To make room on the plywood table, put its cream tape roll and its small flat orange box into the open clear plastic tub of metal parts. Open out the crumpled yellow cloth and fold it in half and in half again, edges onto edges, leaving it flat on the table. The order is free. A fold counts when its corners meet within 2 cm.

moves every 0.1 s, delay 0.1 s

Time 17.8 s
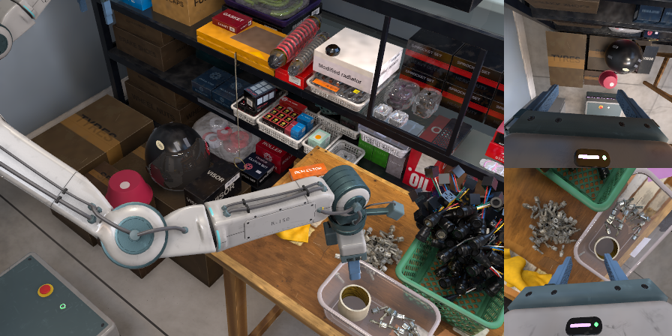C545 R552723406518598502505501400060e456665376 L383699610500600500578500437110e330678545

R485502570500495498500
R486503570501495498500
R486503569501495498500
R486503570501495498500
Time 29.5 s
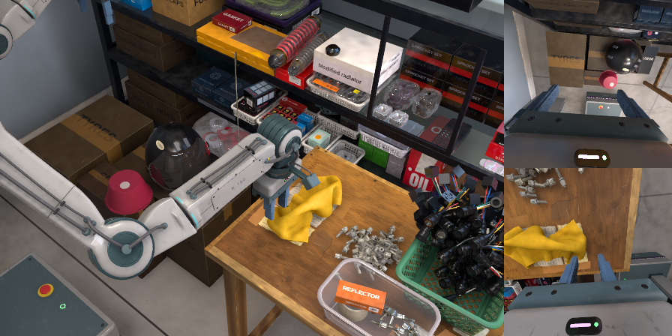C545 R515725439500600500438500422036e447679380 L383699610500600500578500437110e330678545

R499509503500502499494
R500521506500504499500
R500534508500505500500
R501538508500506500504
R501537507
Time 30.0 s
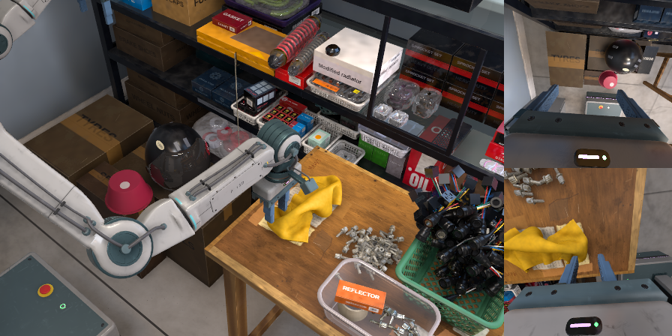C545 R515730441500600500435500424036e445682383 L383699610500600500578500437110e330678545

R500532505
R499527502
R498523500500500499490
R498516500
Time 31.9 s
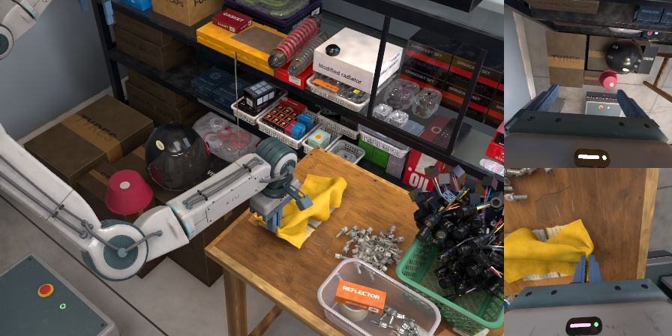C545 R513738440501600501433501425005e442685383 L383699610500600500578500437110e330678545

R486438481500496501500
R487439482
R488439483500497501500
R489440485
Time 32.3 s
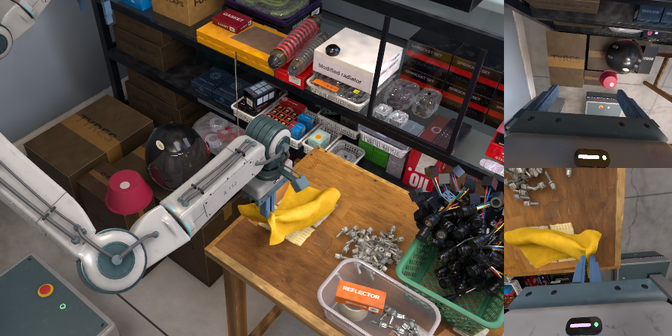C545 R509718434501600501437501423005e446674369 L382699610500600500578500437110e330678545

R489440486
R490440487
R491441488
R491441489
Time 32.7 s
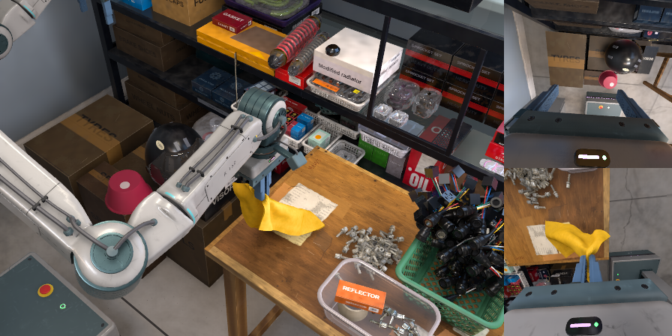C545 R506699429501600501438501422005e451658358 L383699610500600500578500437110e330678545

R491442489
R492447490
R492455491
R494470495
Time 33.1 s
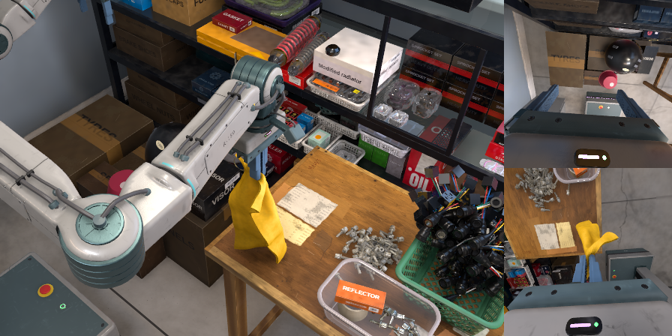C545 R504681426501600500438501422005e455636350 L383699610500600500578500437110e330678545

hold
hold
hold
hold
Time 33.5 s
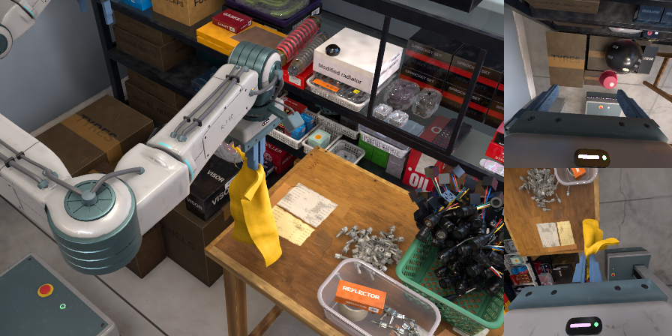C545 R504676425500600501438501422005e456625348 L383699610500600500578500437110e330678545

hold
hold
hold
hold
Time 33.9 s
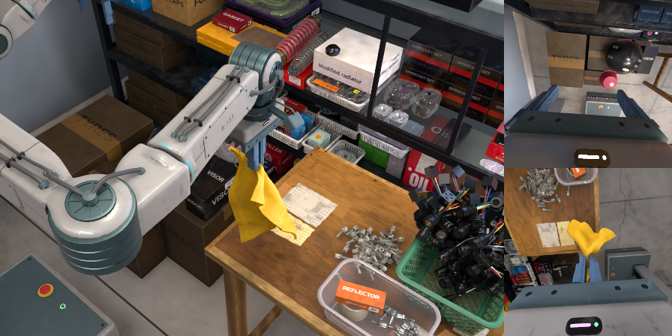C545 R504676425500600501438501422005e456625348 L383699610500600500578500437110e330678545

hold
hold
hold
hold
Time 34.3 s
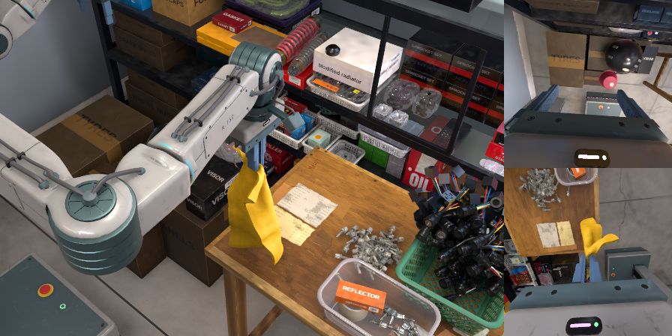C545 R504676425500600501438500422005e456625348 L383699610500600500578500437110e330678545

hold
hold
hold
hold
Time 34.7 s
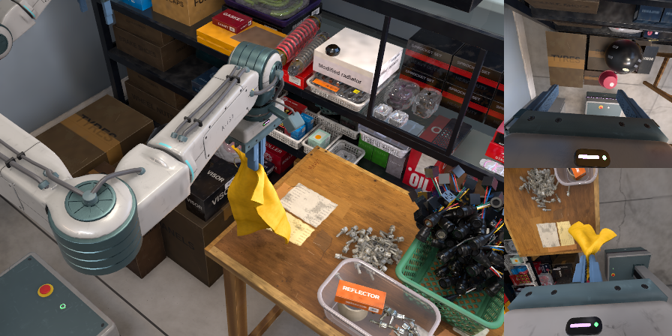C545 R504676425500600501438501422005e456625348 L383699610500600500578500437110e330678545

hold
hold
hold
hold
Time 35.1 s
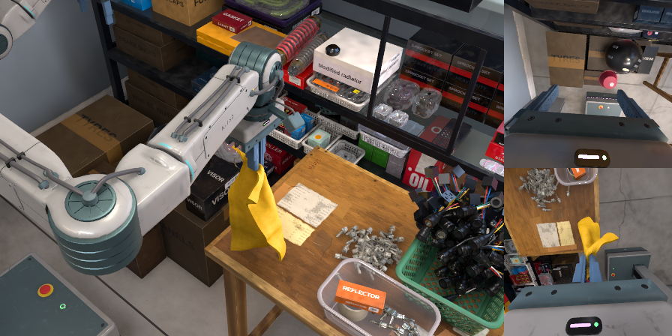C545 R504676425500600501438501422005e456625348 L383699610500600500578500437110e330678545

hold
hold
hold
hold
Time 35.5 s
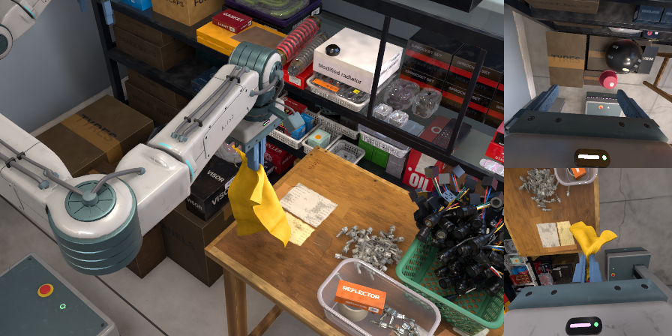C545 R504676425500600501438500422005e456625348 L383699610500600500578500437110e330678545

hold
hold
hold
hold
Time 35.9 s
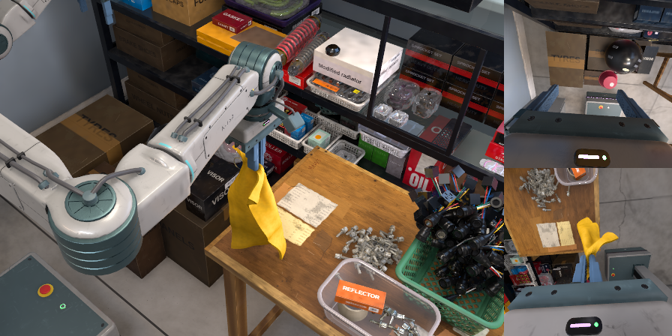C545 R504676425500600501438500422005e456625348 L383699610500600500578500437110e330678545

hold
hold
hold
hold
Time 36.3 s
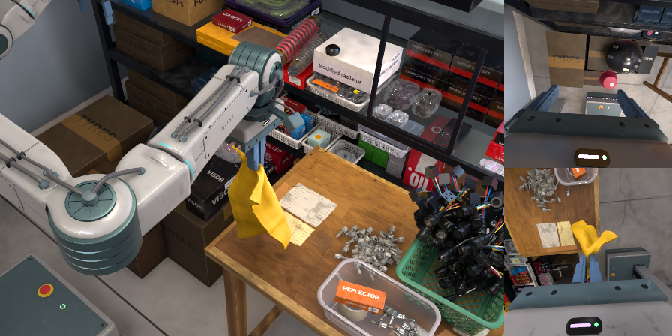C545 R504676425500600501438500422005e456625348 L383699610500600500578500437110e330678545

hold
hold
hold
hold
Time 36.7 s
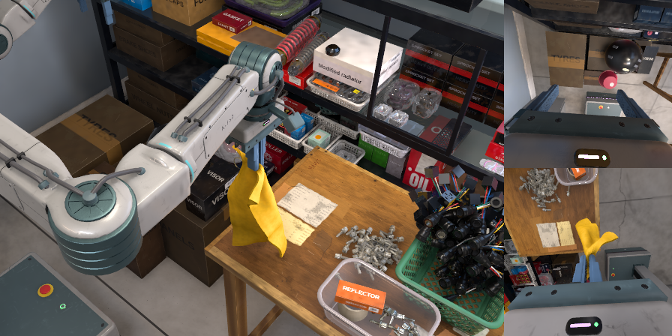C545 R504676425500600501438500422005e456625348 L383699610500600500578500437110e330678545

hold
hold
hold
hold
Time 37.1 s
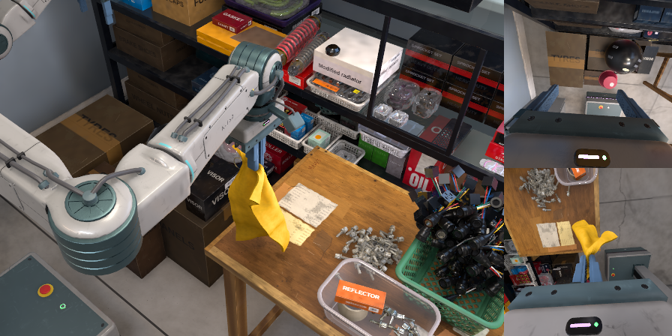C545 R504676425500600501438500422005e456625348 L383699610500600500578500437110e330678545

hold
hold
hold
hold
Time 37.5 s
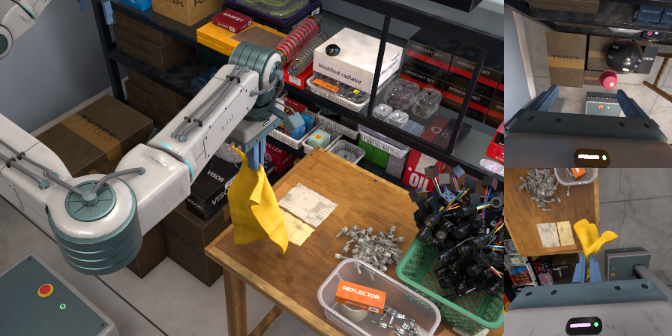C545 R504676425500600501438500422005e456625348 L383699610500600500578500437110e330678545

hold
hold
hold
hold
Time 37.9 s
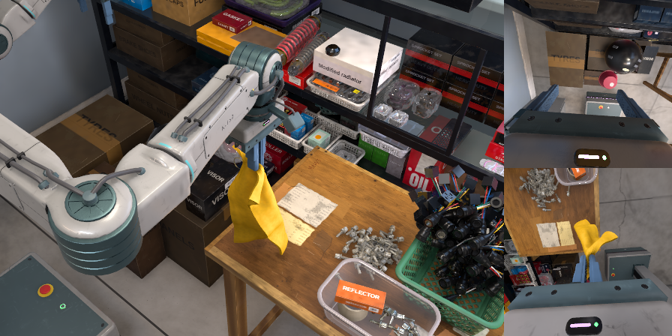C545 R504676425500600501438500422005e456625348 L383699610500600500578500437110e330678545

hold
hold
hold
hold
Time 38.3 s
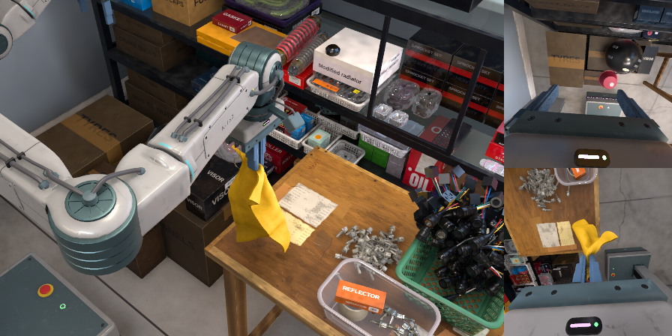C545 R504676425500600501438500422005e456625348 L383699610500600500578500437110e330678545

hold
hold
hold
hold
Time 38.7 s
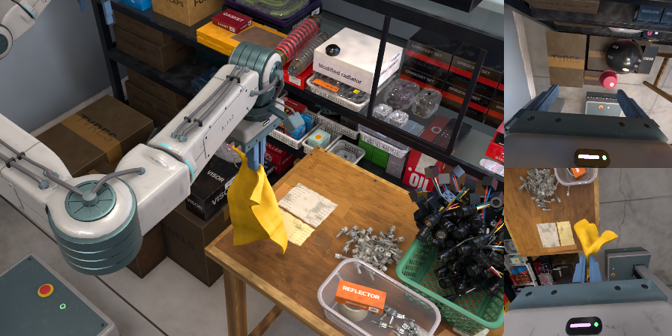C545 R504676425500600501438500422005e456625348 L383699610500600500578500437110e330678545

hold
hold
hold
hold
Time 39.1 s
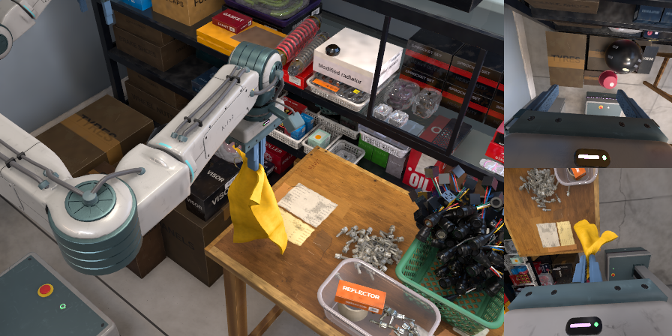C545 R504676425500600501438501422005e456625348 L383699610500600500578500437110e330678545

hold
hold
hold
hold
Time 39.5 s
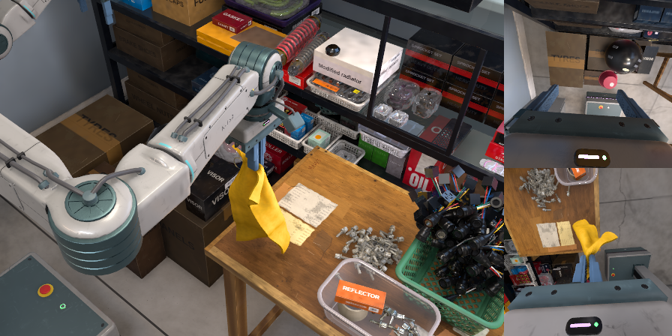C545 R504676425500600501438500422005e456625348 L383699610500600500578500437110e330678545

hold
hold
hold
hold
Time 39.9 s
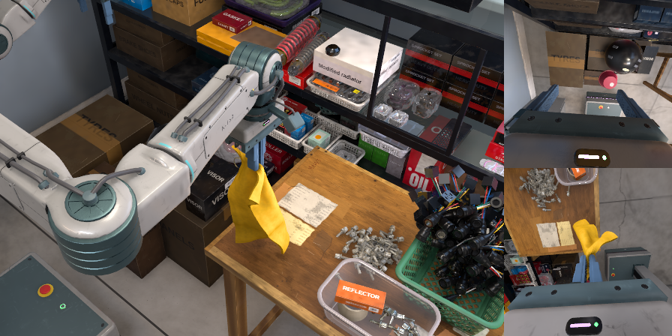C545 R504676425500600501438500422005e456625348 L383699610500600500578500437110e330678545

hold
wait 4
R495500497498507498500
R493501496496515497500
R491502496495521496500
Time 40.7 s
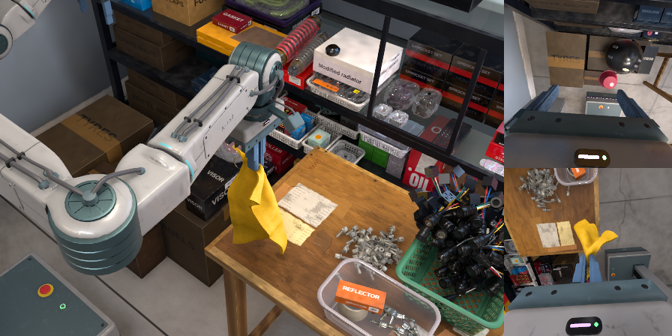C545 R504676425500600500436500423005e456625348 L383699610500600500578500437110e330678545

R491502497495523496500
R491503497495523496500
R491504497494523496500
R492505497494522496500
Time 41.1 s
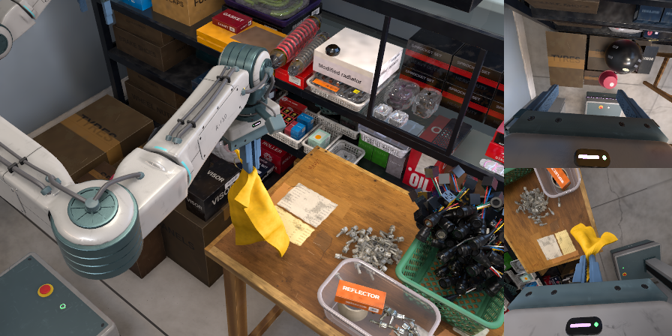C545 R501677425504600494419500441005e456629348 L383699610500600500578500437110e330678545

R494507498495521496500
R498514502497515498500
R503521505500508499500
R508528510502502501500
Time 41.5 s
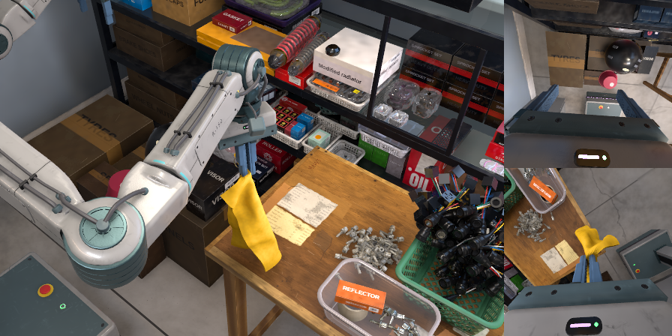C545 R500680424506599487408500462005e455641352 L383699610500600500578500437110e330678545

R512531513502498501500
R514532517502495501500
R516533519502493500500
R518533521501492500500
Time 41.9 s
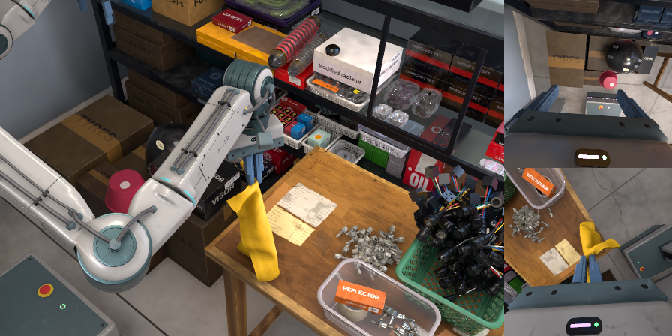C545 R504690428504599489408500462005e453657360 L383699610500600500578500437110e330678545

R519532522501491500500
R519532522501491500500
R519532522501490500500
R518533522501491500500
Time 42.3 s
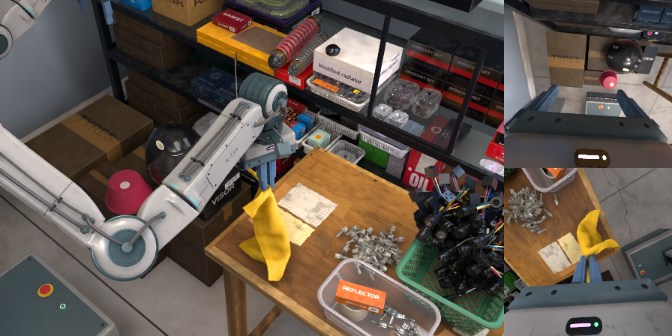C545 R510702435504600491412499453005e451671374 L383699610500600500578500437110e330678545

R519532522502491500500
R519531522502491500500
R520531522502490499500
R520530523501491499500
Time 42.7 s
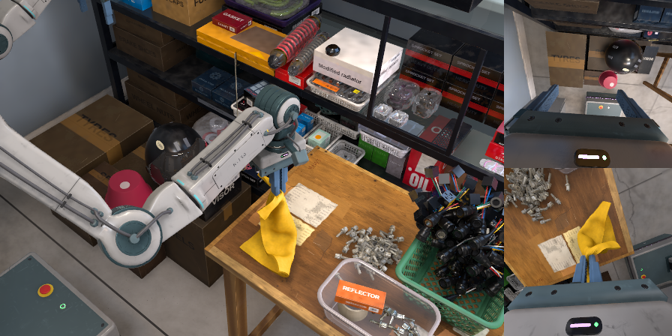C545 R517713443504600493417499444005e450679387 L383699610500600500578500437110e330678545

R520529523501491499500
R520527524501492500500
R520526524501492500500
R521524524500492500500
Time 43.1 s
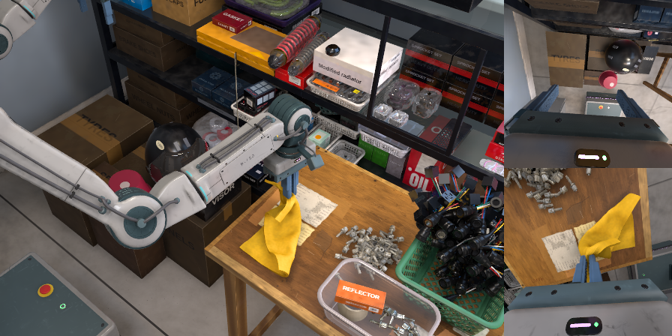C545 R524724451504600495423500436005e449682400 L383699610500600500578500437110e330678545

R521523525500492499500
R521522525500492499500
R521522526501493499500
R522522525501493499500
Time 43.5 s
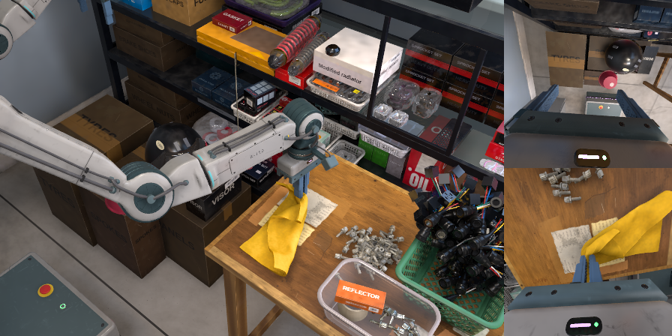C545 R531732459504600495429499430005e451680415 L383699610500600500578500437110e330678545

R522522526502493498500
R521520524502493496500
R518517521502494495500
R511510513
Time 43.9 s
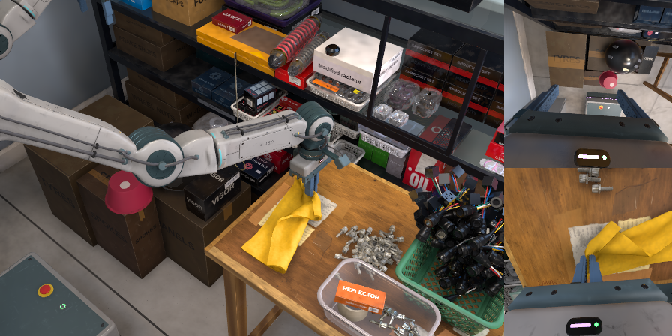C545 R538741468505600497435501424005e455671430 L383699610500600500578500437110e330678545

R505503506501498497500
hold
hold
hold
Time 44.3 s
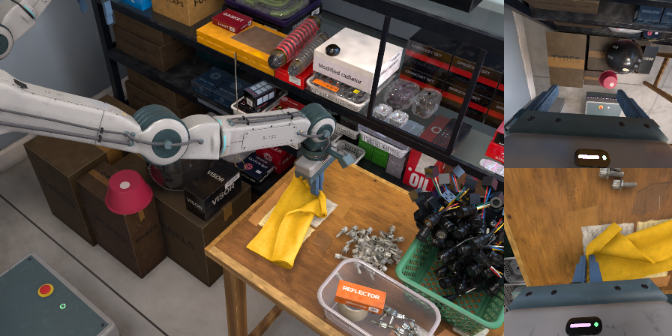C545 R541744472508600499438504422005e457666436 L383699610500600500578500437110e330678545

R498498499
hold
hold
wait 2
R491488491501500501500
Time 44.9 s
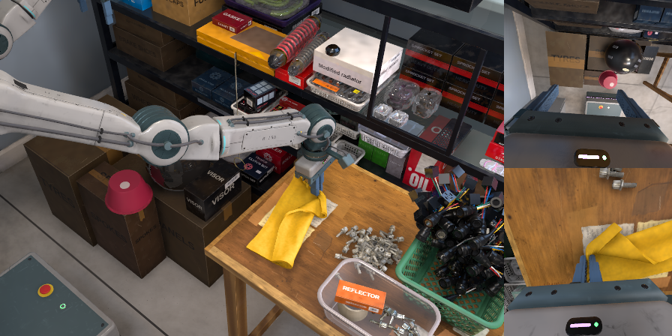C545 R541744472509600499438504422005e457666436 L383699610500600500578500437110e330678545

R484478483501500502500
R476468474502500504500
R472461470502500506500
R470458468502500507500
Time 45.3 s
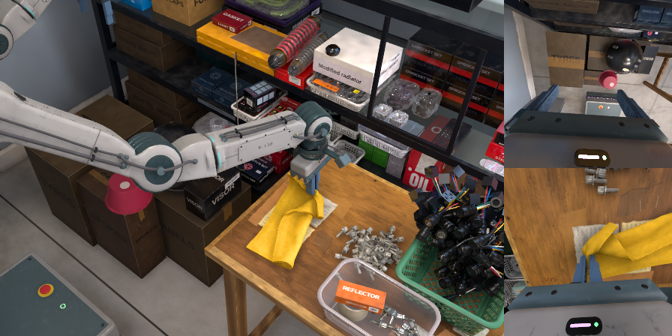C545 R537737467506600500437504422005e454674426 L383699610500600500578500437110e330678545

R470458468502500507500
R470458468502500507500
R471458469502500507500
R472458469502499506500
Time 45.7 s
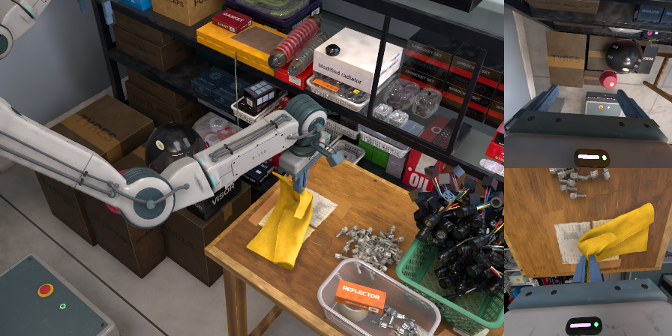C545 R528724456499600502437502422005e452679408 L383699610500600500578500437110e330678545

R473458471502500505500
R474459471501500505500
R475459472501500505500
R476459472501500505500
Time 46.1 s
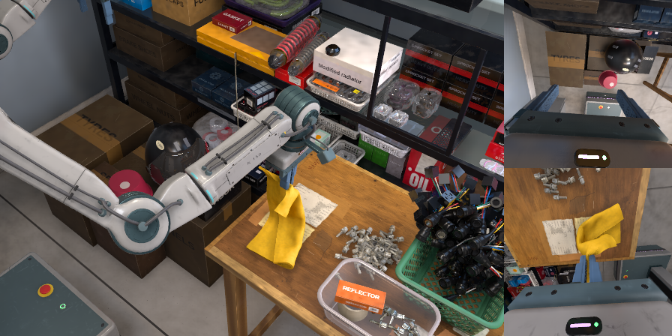C545 R519711447494600504437500422005e453676391 L383699610500600500578500437110e330678545

R476458473501500505500
R476458473501500505500
R476458473501500505500
R477459474501500505500
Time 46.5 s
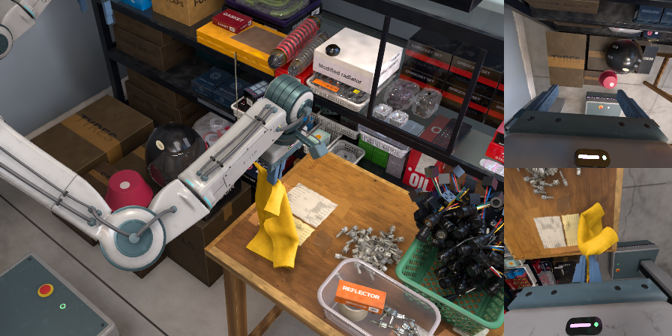C545 R512698438489599505438497422005e454668376 L383699610500600500578500437110e330678545

R478459476501500505500
R482461480
R486463484500500503500
R489466488500500503500
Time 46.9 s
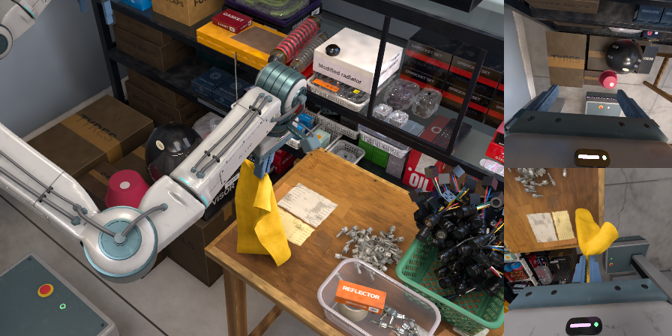C545 R506685430485599506438495422005e456653361 L383699610500600500578500437110e330678545

R491470491
R494478494
hold
hold
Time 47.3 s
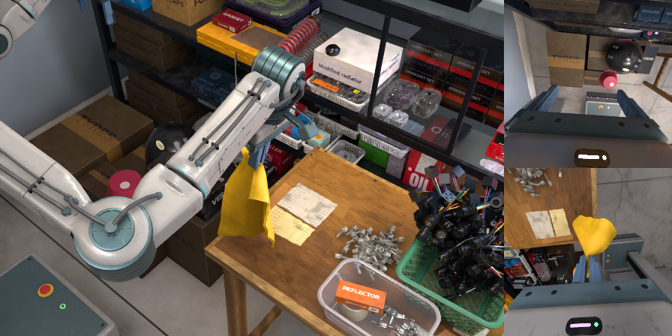C545 R504676428483598506438494422005e457643356 L383699610500600500578500437110e330678545

R498498499
hold
hold
hold
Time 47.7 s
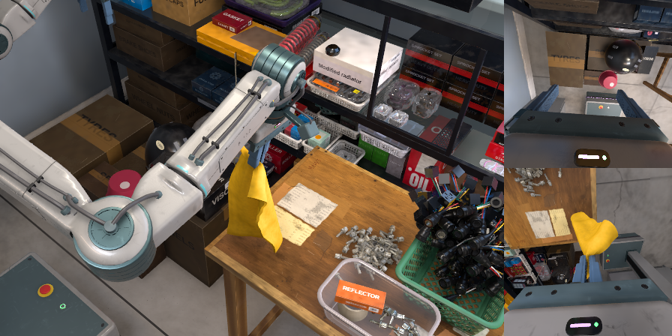C545 R503676427483598506438494422005e457642355 L383699610500600500578500437110e330678545

hold
hold
hold
hold
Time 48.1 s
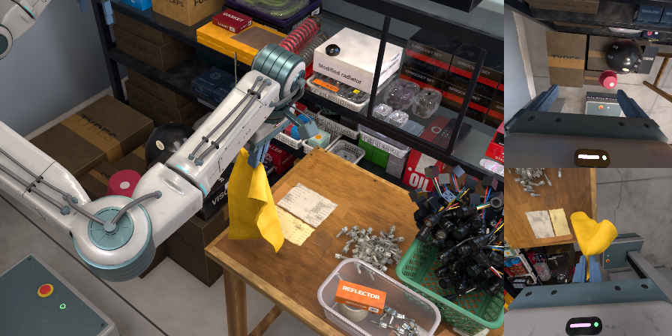C545 R503676427483598506438494422005e457642355 L383699610500600500578500437110e330678545

hold
hold
hold
hold
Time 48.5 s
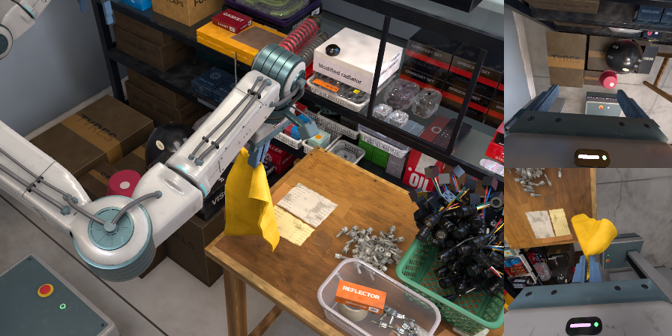C545 R503676427483598506438494422005e457642355 L383699610500600500578500437110e330678545

hold
hold
hold
hold
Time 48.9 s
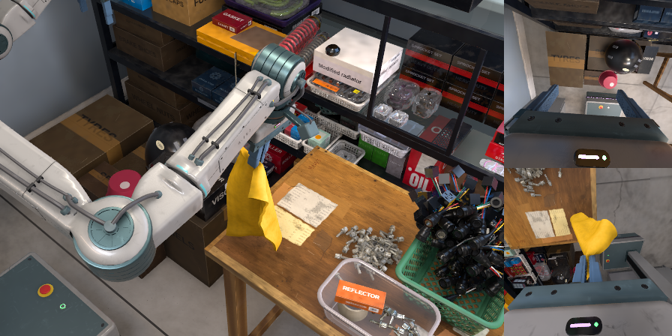C545 R503676427483598506438494422005e457642355 L383699610500600500578500437110e330678545

hold
hold
hold
hold
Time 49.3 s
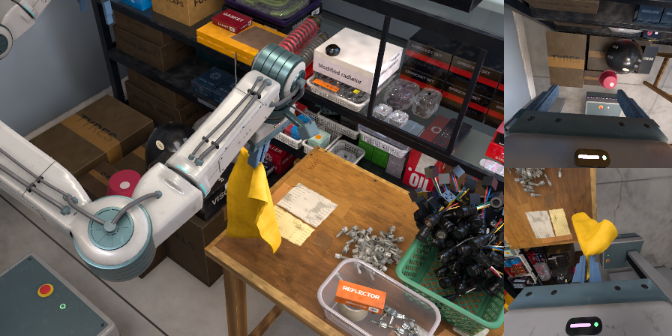C545 R503676427483598506438494422005e457642355 L383699610500600500578500437110e330678545

R494502494498494499500
R492507489496487498500
R492513488495485497500
R495518492497487498500
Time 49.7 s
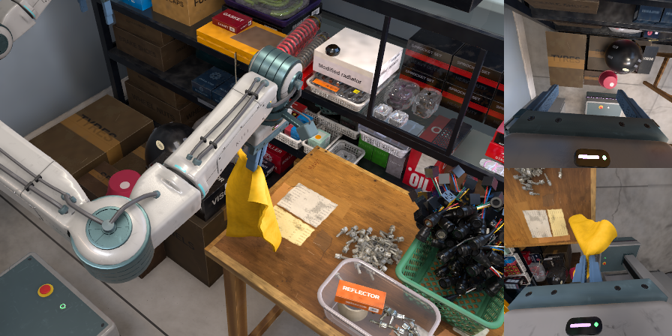C545 R502678426484599502444493417005e457641354 L383699610500600500578500437110e330678545

R500524500499492498500
R506529507501496498500
R511532514502499498500
R514532518502500498500
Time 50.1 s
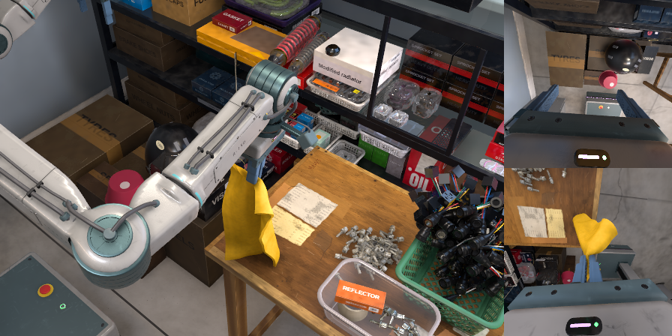C545 R503686426486599500452493413005e455646355 L383699610500600500578500437110e330678545

R515532521502501498500
R516531522502501497500
R517530522502501497500
R518530522502501497500
